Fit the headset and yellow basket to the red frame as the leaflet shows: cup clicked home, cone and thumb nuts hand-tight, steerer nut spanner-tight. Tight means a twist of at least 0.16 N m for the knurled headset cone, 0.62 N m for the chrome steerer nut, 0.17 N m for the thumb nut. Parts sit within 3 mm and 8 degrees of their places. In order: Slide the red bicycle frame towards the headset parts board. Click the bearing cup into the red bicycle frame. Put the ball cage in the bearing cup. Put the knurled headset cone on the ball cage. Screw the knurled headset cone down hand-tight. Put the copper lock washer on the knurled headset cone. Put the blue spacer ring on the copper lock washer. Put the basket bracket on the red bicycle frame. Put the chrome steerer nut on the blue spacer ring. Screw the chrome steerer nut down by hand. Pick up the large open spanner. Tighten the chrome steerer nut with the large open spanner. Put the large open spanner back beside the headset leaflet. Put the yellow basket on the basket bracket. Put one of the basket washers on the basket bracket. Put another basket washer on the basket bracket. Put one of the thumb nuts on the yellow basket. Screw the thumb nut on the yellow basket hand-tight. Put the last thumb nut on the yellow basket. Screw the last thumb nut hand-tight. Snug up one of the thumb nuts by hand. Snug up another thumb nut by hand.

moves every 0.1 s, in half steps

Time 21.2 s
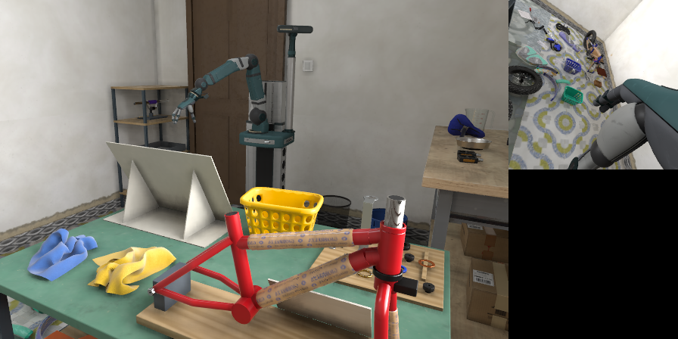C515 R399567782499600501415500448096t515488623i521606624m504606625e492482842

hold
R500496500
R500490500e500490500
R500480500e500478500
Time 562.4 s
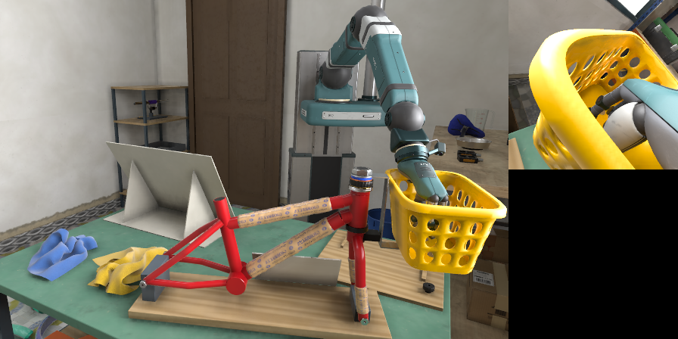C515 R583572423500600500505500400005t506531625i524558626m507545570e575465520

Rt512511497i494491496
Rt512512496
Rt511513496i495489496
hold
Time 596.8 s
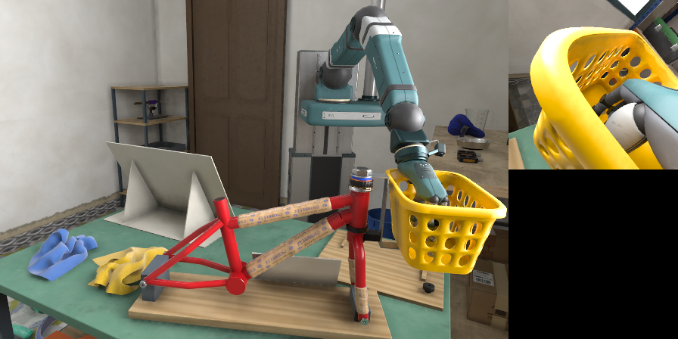C515 R583573423500600500505500400015t510526625i521566626m507545570e575465520

Rt505500500
Rt504507500i495497500m500499504
Rt502507500
Ri500495500
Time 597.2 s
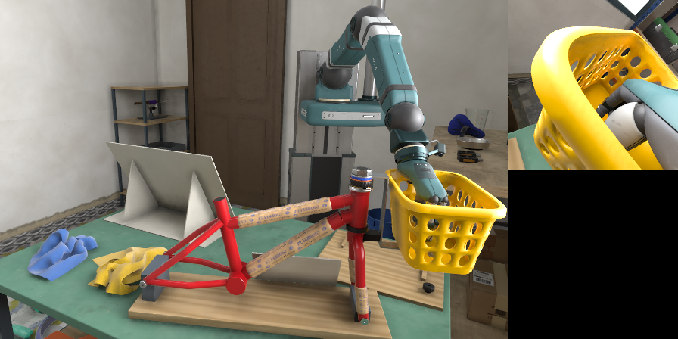C515 R583573423500600500505500400010t515529625i515565626m507543574e575465520

Rt501500500i501494500
Rt501504499i501496499
Rt501509498i501493498m500500498
Rt501515496i501490496m500500497
Rt501516495i501489496
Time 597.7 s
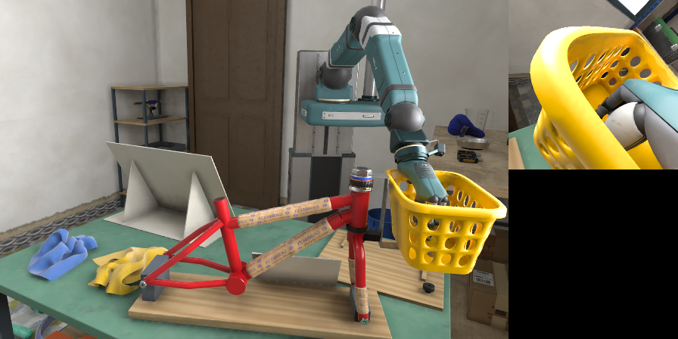C515 R583573423500600500505500400008t515530625i515563625m507544572e575465520

Rt501515496m500500497
Rt501514496m500500497
Rm500500497
Rm500500497
hold
Rm500500497
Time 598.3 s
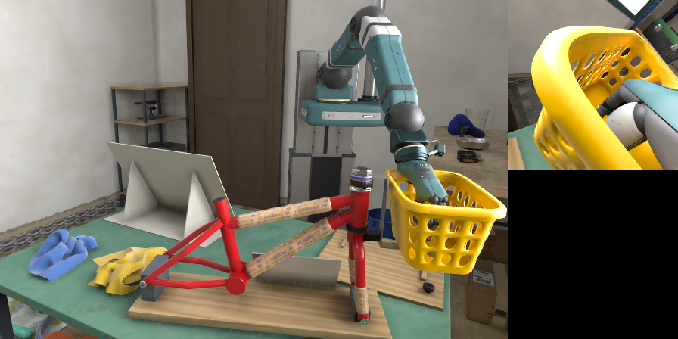C515 R583573423500600500505500400008t515530625i515563625m507544567e575465520

hold
Rm500500497
hold
Rm500500497
hold
hold
Rm500501499
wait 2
Rt501511497i502490497m500500501
Rt500499500i500501500m500499502
Rt499495500i500505500m500499503
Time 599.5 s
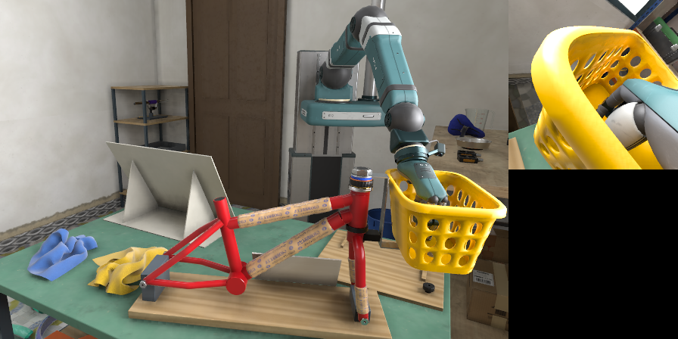C515 R583573423500600500505500400010t515529625i515563625m507544563e575465520

Rt496496500i504504500
Rt490500500i510501500m500500503
Rt486505500i513496500
Rt487507500i512493500m500500502
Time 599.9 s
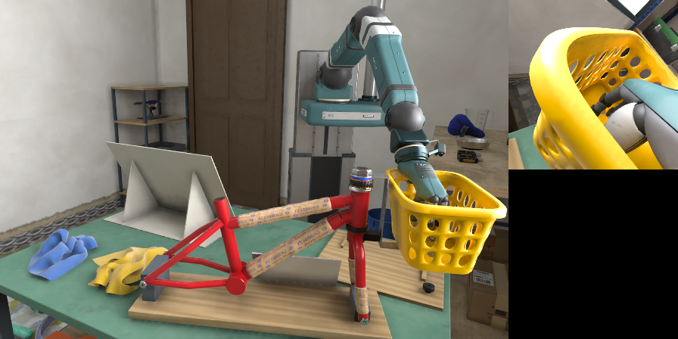C515 R583573422500600500505500400013t506527625i524566625m507544567e575465520

Rt495509500i505492500
Rt504511499i498489498m500500501
Rt510514498i493487496m500500501
Rt512509499i494490497
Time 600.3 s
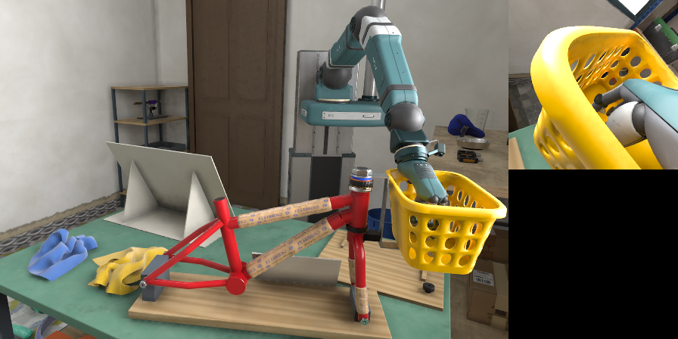C515 R583573423500600500505500400000t502535625i528557625m507544568e575465520

Ri495492497m500500501
Rt511508499i495492497
Rt512509498i495492496
Rt512509497i494492496
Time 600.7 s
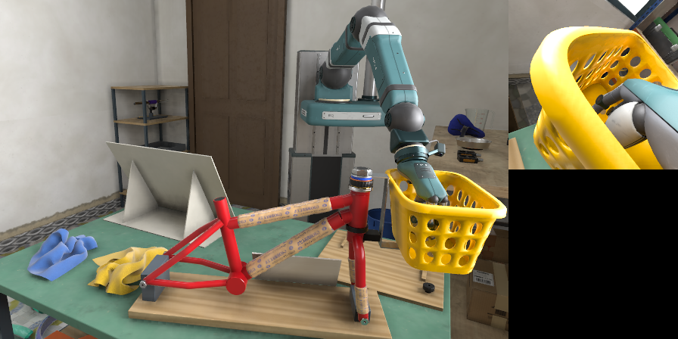C515 R583573423500600500505500400003t504533625i525558625m507544569e575465520

Rt513510497i494491496m500500501
Rt513512497i495490496
Rt512513496i496489496
Ri497489496
